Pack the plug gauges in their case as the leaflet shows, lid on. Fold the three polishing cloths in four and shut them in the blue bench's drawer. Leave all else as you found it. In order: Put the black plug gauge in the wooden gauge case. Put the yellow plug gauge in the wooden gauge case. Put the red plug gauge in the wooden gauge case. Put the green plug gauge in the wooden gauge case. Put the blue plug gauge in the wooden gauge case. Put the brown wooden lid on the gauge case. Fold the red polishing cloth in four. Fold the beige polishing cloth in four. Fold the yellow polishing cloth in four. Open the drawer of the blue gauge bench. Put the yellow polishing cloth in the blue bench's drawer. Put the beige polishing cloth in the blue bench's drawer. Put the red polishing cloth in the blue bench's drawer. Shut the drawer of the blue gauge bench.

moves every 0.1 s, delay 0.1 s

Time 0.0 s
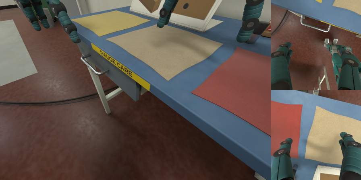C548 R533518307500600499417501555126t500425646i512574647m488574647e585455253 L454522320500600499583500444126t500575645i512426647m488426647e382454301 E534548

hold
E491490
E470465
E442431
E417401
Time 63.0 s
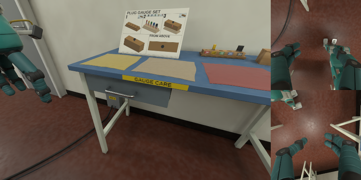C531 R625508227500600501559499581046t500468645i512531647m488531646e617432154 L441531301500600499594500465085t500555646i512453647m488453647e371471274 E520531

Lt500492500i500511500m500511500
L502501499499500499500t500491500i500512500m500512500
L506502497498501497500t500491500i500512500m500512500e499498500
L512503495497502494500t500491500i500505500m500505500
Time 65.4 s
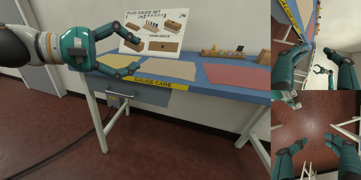C531 R625508227500600501559499581046t500468645i512531647m488531646e617432154 L500515322591511539504402517040t500529646i512472647m488472647e377496274 E520531

L488522529496475501500e508518499
L485525524496476504500e508517499
L483530518494478507500e508516499
L482533512493480509500e508515499
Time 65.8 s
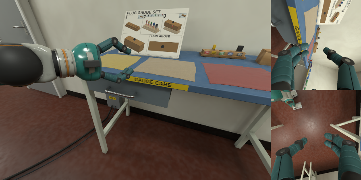C531 R625508227500600501559500581046t500468645i512531647m488531646e617432154 L494527333571519567502403526040t500529646i512472647m488472647e381504273 E520531

L481533508493482510500e508513499
L481533503492484511500e508512499
L483531499492487512500e507511499
L485528497493489511500e507510500
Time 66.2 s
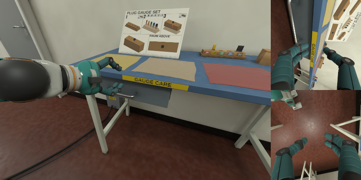C531 R625508227500600501559499581046t500468645i512531647m488531646e617432154 L485542335550537578509408538040t500529646i512472647m488472647e384509273 E520531

L486526495493491510500e506509500
L487521494494493509500e505508499
L489517493495494508500
L492513494495496507500
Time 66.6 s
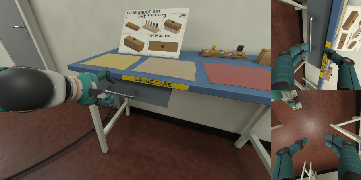C531 R625508227500600501559499581046t500468645i512531647m488531646e616432154 L479552332535550579517413547040t500529646i512472647m488472647e386512272 E520531

L495509496496497505500
L497505498
L499503499
hold
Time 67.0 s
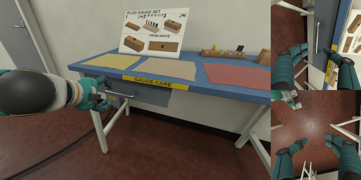C531 R625508227500600501559499581046t500468645i512531647m488531646e616432154 L478554331530554578519416551040t500529646i512472647m488472647e387513272 E520531

hold
hold
L501502503t500499500i500501500m500501500
L503505508
L505508513
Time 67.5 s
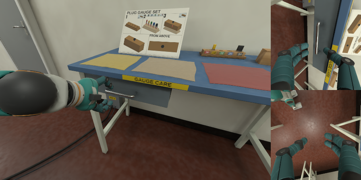C531 R625508227500600501559499581046t500468645i512531647m488531646e616432154 L478556333530554578519416551039t500529646i512473647m488473647e388513273 E520531

L506511516500500501500
L508513519
L509514520
L508512520
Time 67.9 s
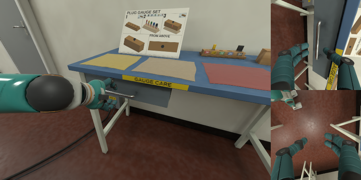C531 R625508227500600501559499581046t500468645i512531647m488531646e616432154 L481561341530555578520416551038t500528646i512473647m488473647e393516276 E520531

L507511518
L505509514
L503507509
L502503505
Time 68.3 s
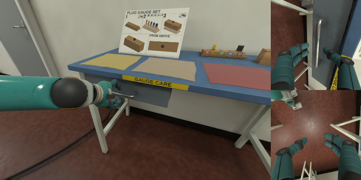C531 R625508227500600501559499581046t500468645i512531647m488531646e616432154 L484565347530555578520416551038t500528646i512473647m488473647e397517278 E520531

L501501501
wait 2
Lt500496500i500504500m500504500
Lt500495500i500505500m500505500
Lt500495500i500505500m500505500
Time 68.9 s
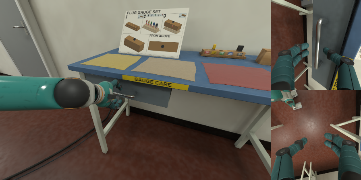C531 R625508227500600501559499581046t500468645i512531647m488531646e616432154 L484565347530555578520416551035t500527646i512475647m488475647e397517278 E520531

Lt500495500i500505500m500505500
Lt500495500i500505500m500505500
Lt500495500i500505500m500505500
Lt500495500i500505500m500505500
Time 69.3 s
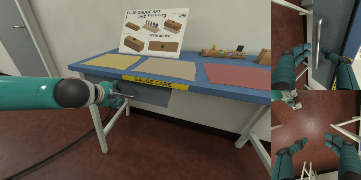C531 R625508227500600501559499581046t500468645i512531647m488531646e616432154 L484565347530555578520416551023t500520646i512481647m488481647e397517278 E520531

Lt500495500i500505500m500505500
Lt500495500i500505500m500505500
Lt500500499i500505500m500505500
Li500505500m500505500
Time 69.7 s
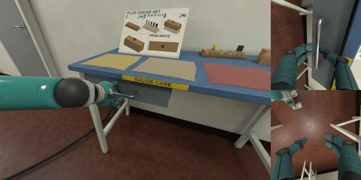C531 R625508227500600501559499581046t500468645i512531647m488531646e616432154 L484565347530555578520416551013t500517646i512486647m488486647e397517278 E520531

Li500506500m500506500
Li500506500m500506500
Lt500501500i500506500m500506500
Lt500497500i500502499m500502499
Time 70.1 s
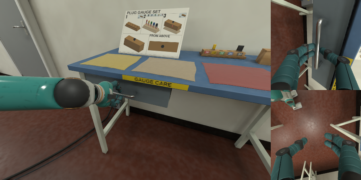C531 R625508227500600501559499581046t500468645i512531647m488531646e616432154 L484565347530555578520416551009t500519645i512493647m488493647e397517278 E520531

Lt500487495i500508495m500508495
Lt500477489i500515491m500515491
Lt500474486i500519489m500518489
Lt500476487i500518490m500518490
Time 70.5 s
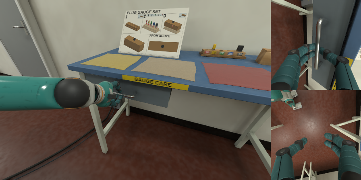C531 R625508227500600501559500581046t500468645i512531647m488531646e616432154 L484565348530555578520416551004t500515644i512494646m488494645e397517278 E520531

Lt500476488i500518491m500518491
hold
Lt500480490i500518491m500518491
Lt500487493i500514493m500514493
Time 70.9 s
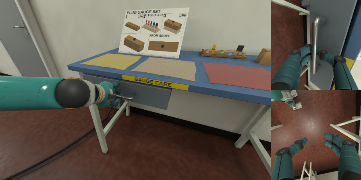C531 R625508227500600501559499581046t500468645i512531647m488531646e616432154 L484566347530555578520416551000t500504640i512500643m488500643e397518278 E520531

Lt500487493
Lt500503503i500500501m500500501
Lt500494498i500507497m500507497
L499498496t500502502i500501500m500501500
L497499493t500492496i500509495m500509495
L496499488t500484490i500517490m500516490
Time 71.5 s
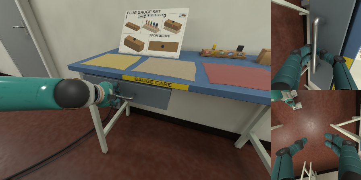C531 R625508227500600501559499581046t500468645i512531647m488531646e616432154 L484565347530555578520416551000t500506642i512498645m488498645e396518277 E520531

L494498484
L493498481t500483491i500517491m500517491
L493498480t500484491
L493498480
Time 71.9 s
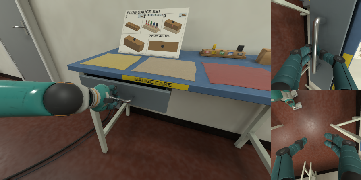C531 R625508227500600501559500581046t500468645i512531647m488531646e616432154 L481566341530555578520416551000t500503641i512500645m488500644e393518274 E520531

L492498479i500517491m500517491
L492498479
L492498479
L493498479i500517490m500517490
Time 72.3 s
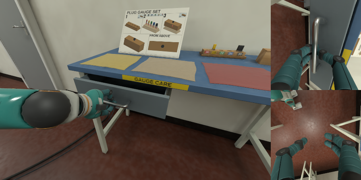C531 R625508227500600501559499581046t500468645i512531647m488531646e616432154 L478566333530555578520416551000t500503641i512500645m488500645e389518269 E520531

L493498479
L493497479
L492497479500500499500
L493497479
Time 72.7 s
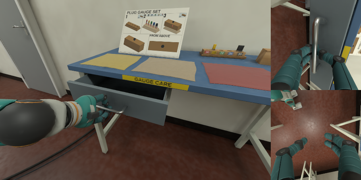C531 R625508227500600501559500581046t500468645i512531647m488531646e616432154 L475566324530555578520416551000t500503641i512500645m488500645e385517265 E520531

L493497479
L493497479
L493497479
L493497479
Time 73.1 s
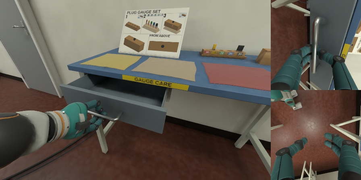C531 R625508227500600501559499581046t500468645i512531647m488531646e616432154 L472566316530555578520416551000t500503641i512500645m488500645e382517260 E520531

L493497479
L493497480
L494497483
L496497486
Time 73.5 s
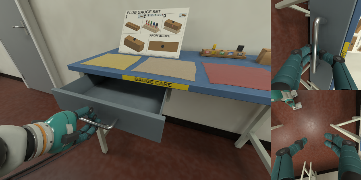C531 R625508227500600501559499581046t500468645i512531647m488531646e616432154 L469566309530555578520416551000t500503641i512500645m488500645e379516255 E520531

L497497490
L498497493
hold
hold
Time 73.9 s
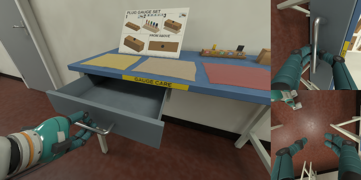C531 R625508227500600501559499581046t500468645i512531647m488531646e616432154 L468566305530555578520416551000t500503641i512500645m488500645e378516253 E520531

hold
L501497501
L503497504
L504497509
L506497514t500485491
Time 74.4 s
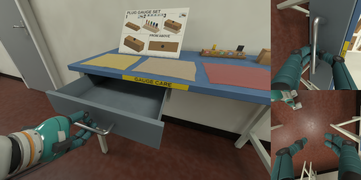C531 R625508227500600501559499581046t500468645i512531647m488531646e616432154 L468566307530555578520416551000t500502641i512500645m488500645e379516255 E520531

L507498518
L500500500i500517491
Lm500517491
hold
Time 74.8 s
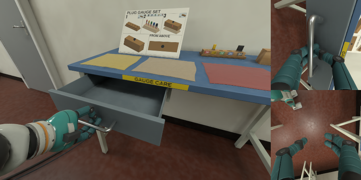C531 R625508227500600501559499581046t500468645i512531647m488531646e616432154 L469566309530554578520416551000t500502641i512501645m488501644e379517255 E520531

hold
Li500517490
Li500516491m500516491
L500499501t500491494i500511494m500511494
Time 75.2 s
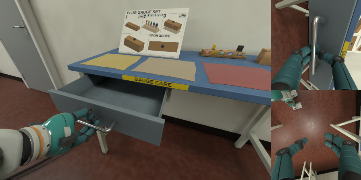C531 R625508227500600501559500581046t500468645i512531647m488531646e616432154 L469566309530554578520416551000t500502641i512501645m488501645e379517255 E520531

L501499503t500497498i500506497m500506497
L501499504t500503501i500501500m500501500
L502499504t500507502i500498501m500498501
L502500505t500506502i500498501m500498501
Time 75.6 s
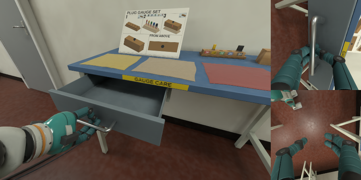C531 R625508227500600501559499581046t500468645i512531647m488531646e617432154 L470566310530554578520416551000t500506642i512499646m488499646e380517256 E520531

L502500505
L502500504
L502500505t500494497i500508496m500508496
L502500506t500485492i500516491m500516491
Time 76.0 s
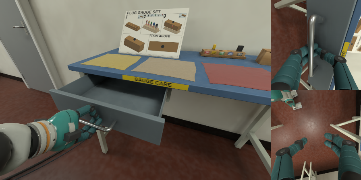C531 R625508227500600501559499581046t500468645i512531647m488531646e617432154 L470566312530554578520416551000t500506642i512498646m488498646e380517257 E520531

L502500506t500481489i500519489m500519489
L502499506t500485492i500516491m500516491
L503499506t500487493m500515492
L503499506t500487492m500516491
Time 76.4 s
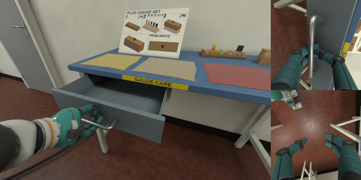C531 R625508227500600501559499581046t500468645i512531647m488531646e616432154 L471566314530555578520416551000t500502640i512501645m488500645e381517259 E520531

L502499506t500485492i500517491m500517491
L502499505i500517490m500517490
L502499506t500484491
L503499506t500490495i500512494m500513494
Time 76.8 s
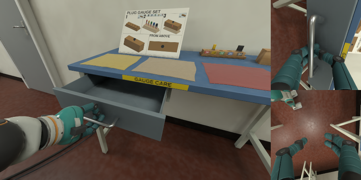C531 R625508227500600501559499581046t500468645i512531647m488531646e616432154 L472566316530555578520416551000t500502641i512501645m488501645e382517260 E520531

L503499506t500497498i500507496m500508496
L502499506t500503501i500503499m500503499
L502500506t500507503i500499501m500499501
Li500499501m500499501
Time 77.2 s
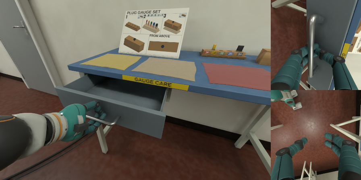C531 R625508227500600501559499581046t500468645i512531647m488531646e617432154 L472566318530554578520416551000t500505642i512499646m488500646e383517261 E520531

Lt500505502
Lt500495498i500508496m500508496
Lt500486492i500516491m500515491
Lt500482489i500519488m500519488
L502499504t500487492i500515491m500515491
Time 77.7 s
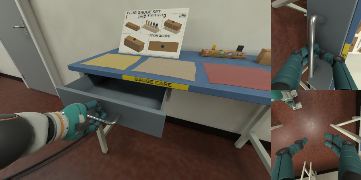C531 R625508227500600501559499581046t500468645i512531647m488531646e617432154 L472566318530555578520416551000t500502640i512501645m488501645e383517261 E520531

L503499508t500487493i500515492m500515492
L505499513t500490495i500513493m500513493
L507499518t500489495i500514493
L508499521i500513493
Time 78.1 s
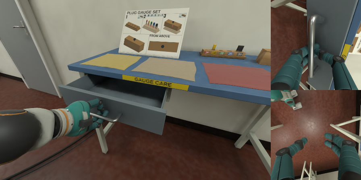C531 R625508227500600501559499581046t500468645i512531647m488531646e616432154 L474566322530554578520416551000t500502641i512501645m488501645e385518264 E520531

L509499524m500513493
L510500525500500501500t500496498i500508496m500508496
L510500525t500502501i500503499m500503499
L509500525t500508503i500498501m500498501
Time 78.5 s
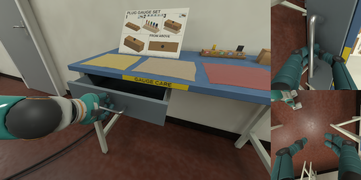C531 R625508227500600501559499581046t500468645i512531647m488531646e617432154 L478566332530555578520416551000t500503641i512500645m488500645e389518270 E520531

L509500525
L510500525t500506502
L510501525t500503501i500502499m500502499
L509501524
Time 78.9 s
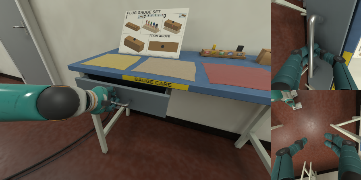C531 R625508227500600501559499581046t500468645i512531647m488531646e617432154 L482566342530555578520416551000t500505641i512499646m488499646e395518276 E520531

L508500522
L507500518t500502502
L505500514i500502499
L503500509i500503499m500503499
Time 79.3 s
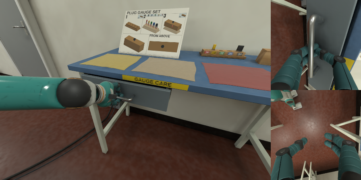C531 R625508227500600501559499581046t500468645i512531647m488531646e616432154 L485566349530555578520416551000t500505642i512499646m488499646e398518279 E520531

Lt500502502
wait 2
Lt500502501
L501501502t500501501i500504498m500504498
L501501504t500500501
L502501505t500502502i500503499m500503499
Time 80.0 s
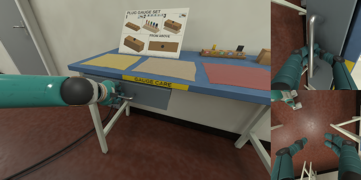C531 R625508227500600501559499581046t500468645i512531647m488531646e617432154 L485566351530555578519416551000t500504642i512499646m488499646e399518280 E520531

L502501506t500502501
L502501506
L502501506
L502500506
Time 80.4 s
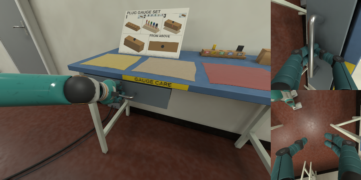C531 R625508227500600501559499581046t500468645i512531647m488531646e617432154 L486566353530555578519416551000t500504642i512499646m488500646e400517281 E520531

L502500505
L502501505
L502501506
L502501506
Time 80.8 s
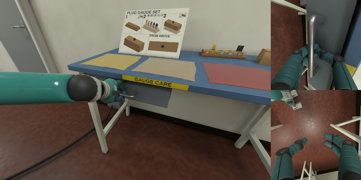C531 R625508227500600501559499581046t500468645i512531647m488531646e617432154 L487566354530555578519416551000t500504642i512499646m488500646e401517282 E520531

L500500500
hold
Lt500501501i500504498m500504498
hold
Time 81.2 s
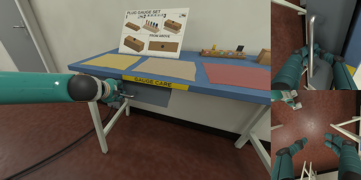C531 R625508227500600501559499581046t500468645i512531647m488531646e616432154 L487566354530555578519416551000t500504642i512499646m488500646e401517282 E520531

hold
Lt500500501
hold
L499500499t500507502i500495500m500494500
L498501497t500518503i500486500m500486500
L498501495t500521503i500474501m500475501
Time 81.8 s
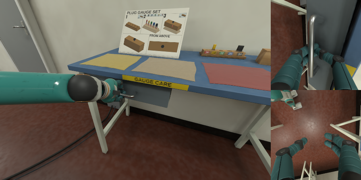C531 R625508227500600501559499581046t500468645i512531647m488531646e616432154 L486566354530554578519416551000t500505643i512498646m488498646e401517282 E520531

L498500496t500522503i500479501
L499499497t500520502i500485500m500485500
L499499498t500518502
L499499498t500516502
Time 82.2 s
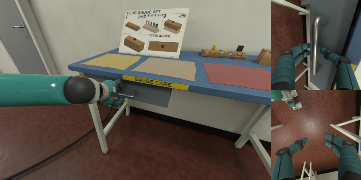C531 R625508227500600501559499581046t500468645i512531647m488531646e617432154 L486566351530555578520416551031t500523644i512475647m488475647e400518281 E520531

L499498498t500514501m500499500
L499499498t500512501
L499499498t500509501
L499499498t500506501
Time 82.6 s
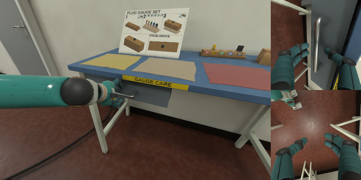C531 R625508227500600501559499581046t500468645i512531647m488531646e616432154 L485566350530555578520416551043t500533645i512473647m488473646e399518280 E520531

L498499497t500503501
L498500497t500500501
L498500495t500495500
L497496490t500492500
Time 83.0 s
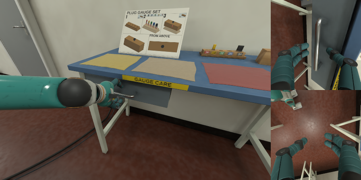C531 R625508227500600501559499581046t500468645i512531647m488531646e616432154 L484566348530555578520416551046t500537646i512473647m488473646e398517279 E520531

L495491485t500493499
L493486479t500495500
L490483475
L488480473498500501500
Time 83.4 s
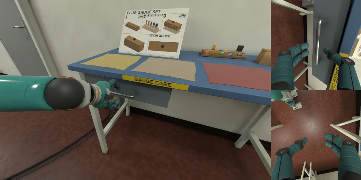C531 R625508227500600501559500581046t500468645i512531647m488531646e616432154 L482561341530555578520416551039t500529646i512473647m488473646e392515276 E520531

L486478474495500502500
L485477476491500503500
L484477477487499505500
L483477478485499506500
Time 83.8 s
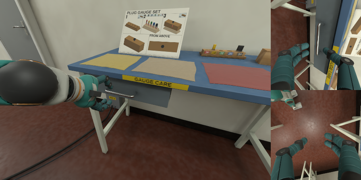C531 R625508227500600501559499581046t500468645i512531647m488531646e616432154 L476552329528563572523422559038t500528646i512473647m488473646e385505277 E520531

L481477479485500506500
L480477480485500506500
L482480482486500505500
L488487488491499504500e494484501
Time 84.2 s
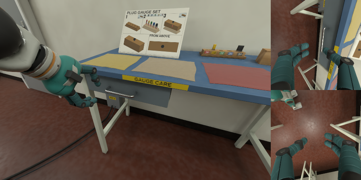C531 R625508227500600501559499581046t500468645i512531647m488531646e616432154 L468542320522579557529439574038t500528646i512473647m488473646e380490280 E520531

L493493494495500502500e497498497
L496496497496500501500e498503496
L498495498497500501500e501514494
L499494497498500501500e504529490
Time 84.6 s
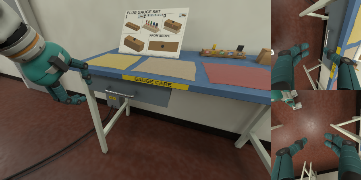C531 R625508227500600501559499581046t500468645i512531647m488531646e616432154 L465539317519584551530446578038t500528646i512473647m488473646e379492278 E520531

L496496496497500501500e506538485
L498493499499501501500e514548482
L502490502501501501500e532566479
L500492500499500502500e549578473
